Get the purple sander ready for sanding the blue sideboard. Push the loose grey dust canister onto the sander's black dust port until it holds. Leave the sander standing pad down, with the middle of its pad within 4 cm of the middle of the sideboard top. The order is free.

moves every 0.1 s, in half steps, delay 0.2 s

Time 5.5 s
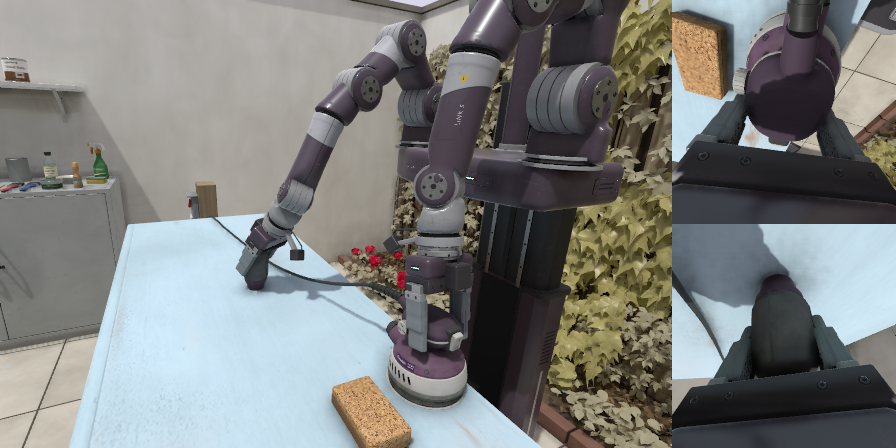C516 R450592454450582528450500413061e511488461 L541584369504597478586508551077e560462391

R502500502500500500490 L504500502502500498490
L504500502502500498500
hold
hold
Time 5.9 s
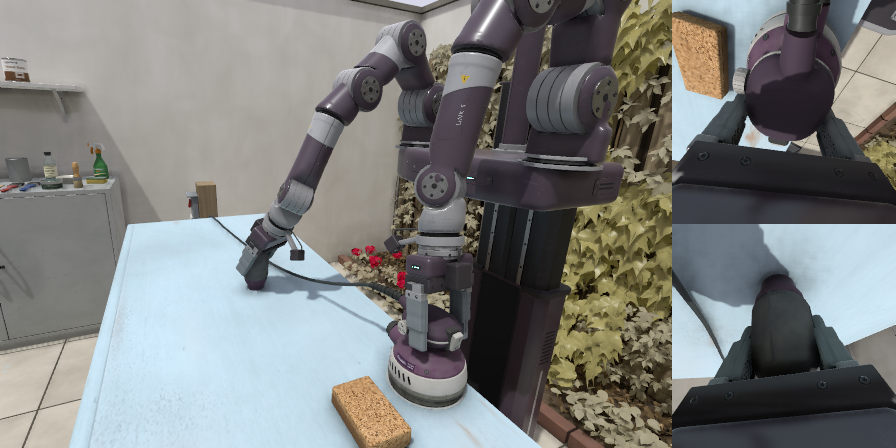C516 R450592454450582528451500413061e511488461 L541584369503597478586508550077e560462391

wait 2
R502488504496502500500 L502486504
R507474508492506499500 L496472506500502498500
R513456513484512495500 L481450515502508498460
R519446517477518491500 L458438525502514498490
R521452521473520490500 L432454539500522500490
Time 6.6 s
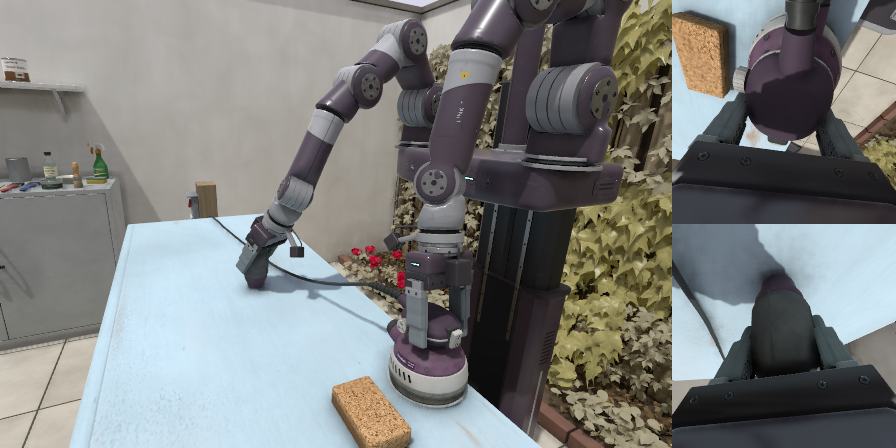C516 R451589455451583526448497415061e513482463 L541581369504597478587508549076e560458392

R522464525471522490500 L413480550500528502490
R520476527471522488500 L400490557502530502500
R522484527471522488500 L396484561502532502500
R524490526471522488500 L400486561500532504500
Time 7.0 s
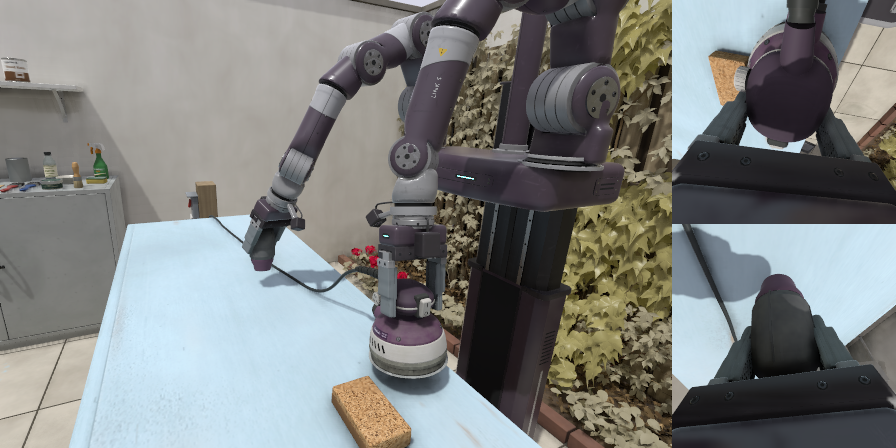C516 R455580459460590515436484425061e513470470 L526575378502597477594506534075e550455398

R526492526471522490500 L406494560500532506500
R526492524471520490500 L406494558502532504500
R526492524471520490500 L400490557502532502500
R524496522471522490500 L396494557502532504500
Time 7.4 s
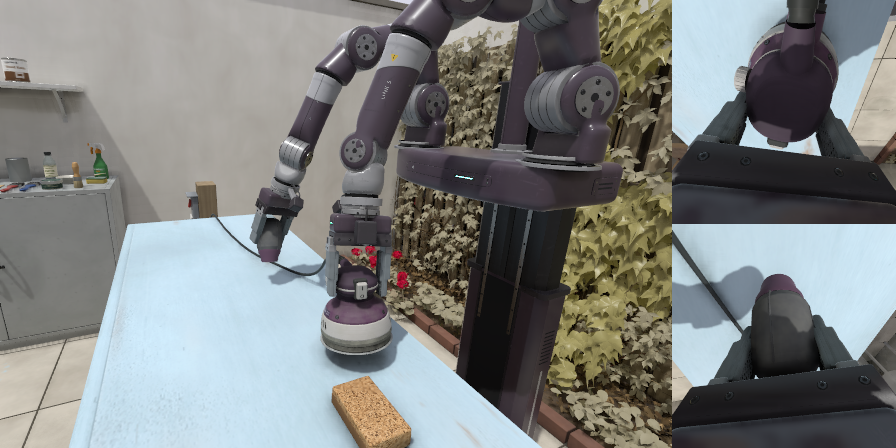C516 R459578464469595501424476440061e510462477 L506575390496597478599506512075e541458406

R522498523471522490500 L396500557502532504500
R524498524471520490500 L399496555502532504500
R526496524471520490500e468490524 L402492557502532504500e454534525
R526494524471522490500e492500525 L409490554502530504500e458536525
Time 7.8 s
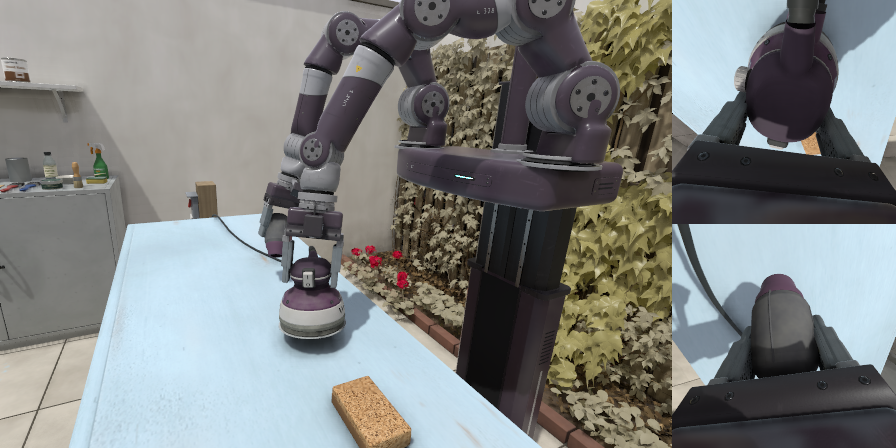C516 R464577469475596485414471458061e498455483 L485576401492598480599505489075e531466412

R526492524471522490500e500502528 L419492551502526504500e465544522
R528492524469520490500e496504528 L431494541502522504500e473546516
R526492522469520490500 L436496534502518504500e477548514
R526494522469520490500 L452502525502512504500e481546509
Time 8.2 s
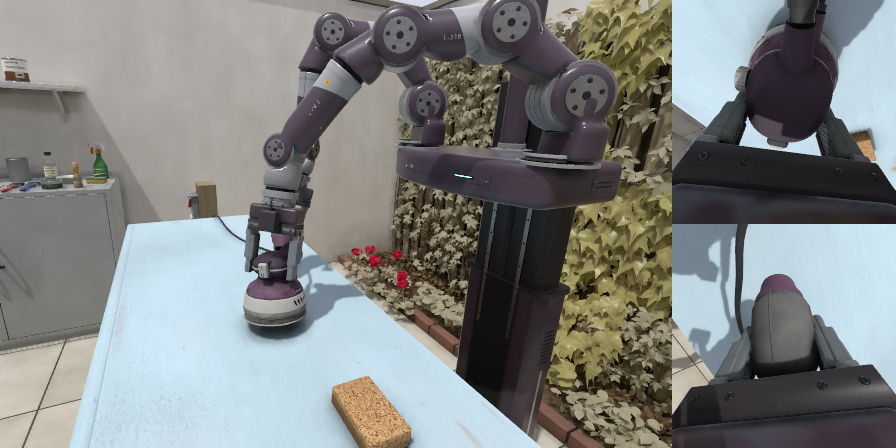C516 R468576474478593470407471479061e497455493 L466577412489598482595505469075e524475417

R529496518471520490500 L463510518502506504500e484544507
R533496514471520490500 L479514511500502504500e488538505
R537496510471520490500 L494516504e494530502
R544500501471520490500 L502512500e496522498
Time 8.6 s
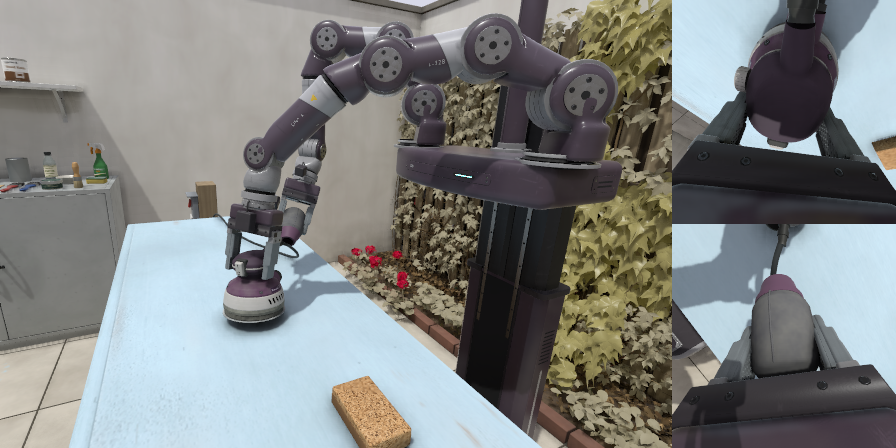C516 R473575479479586454403476499061e495457505 L457581417487598484592506462075e521485418

R551506491471520490500 L508518499e496522498
R564516472471522490500 L508518501
R571526453471520490500
R553540446475518492500
